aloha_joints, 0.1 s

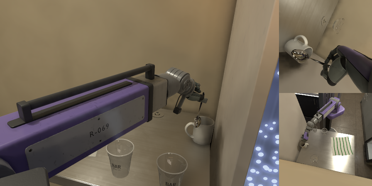R joints 70 91 53 9 -30 -95, 288 -685 190, -25 -86 -44, 96 -17 -23, 0, tips 18 39 104, 20 54 103, 7 33 75, -8 29 68, -17 31 60. Torso joints 709. Camera -254 -112 526, 81 -44 -38, -47 -88 2
[1.218, 1.586, 0.053, 0.157, -0.531, -1.655, 0.00, 0.018, 0.039, 0.104, 0.020, 0.054, 0.103, 0.007, 0.033, 0.075, -0.008, 0.029, 0.068, -0.017, 0.031, 0.060, 0.709]

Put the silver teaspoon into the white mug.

[1.180, 1.570, 0.056, -0.198, -0.396, -1.232, 0.00, 0.018, 0.044, 0.101, 0.020, 0.052, 0.102, 0.007, 0.033, 0.075, -0.008, 0.029, 0.066, -0.016, 0.031, 0.061, 0.709]
